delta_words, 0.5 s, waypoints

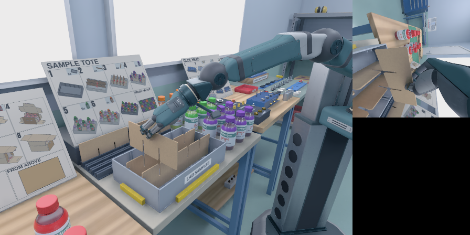R -66 272 550, -56 76 33, -57 -6 -82, 0, tips 14 42 124, 20 53 125, 3 53 125. Base. Camera 412, 1 37 93, 100 -3 0

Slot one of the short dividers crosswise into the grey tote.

R down 8 open 1t503528486i500479489m502491495 B500500500
